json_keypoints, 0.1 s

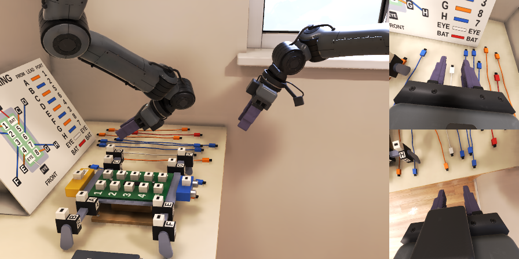R 382 -3 120, 1 50 -87, 100 -1 1, 41. L 378 344 76, 0 82 -57, 100 0 0, 35. Base. Camera -608 13 504, 92 11 -38, 12 -99 0
{"right": {"points": [380.4, -62.6, 224.5, 351.3, -2.5, 120.2, 412.5, -3.3, 120.6]}, "left": {"points": [379.0, 245.6, 144.6, 406.2, 344.3, 76.2, 350.7, 344.1, 76.3]}, "base": [0.0, 0.0, 0.000]}

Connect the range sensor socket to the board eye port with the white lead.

{"right": {"points": [379.9, -61.7, 220.0, 349.2, -1.1, 116.5, 410.4, -1.4, 116.2]}, "left": {"points": [379.1, 239.2, 131.8, 404.9, 342.0, 69.6, 352.5, 341.8, 69.7]}, "base": [0.2, 0.0, 0.000]}
